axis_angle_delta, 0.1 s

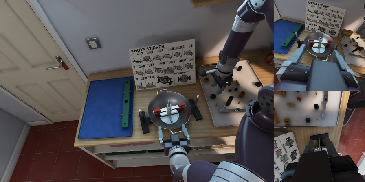R 192 -400 214, 1 0 -100, -44 90 0, 42. L 381 -131 228, 29 -87 -40, -95 -32 0, 94. Base. Camera 338 150 937, 29 -52 -80, -95 -27 -18

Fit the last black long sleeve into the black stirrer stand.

right position: -3.9 -1.7 -1.8; rotation: -0.48 0.87 0.07 0.5
left position: 0.0 0.0 0.0; rotation: 0.22 -0.61 0.76 0.1
base: 0.0 0.0 0.0
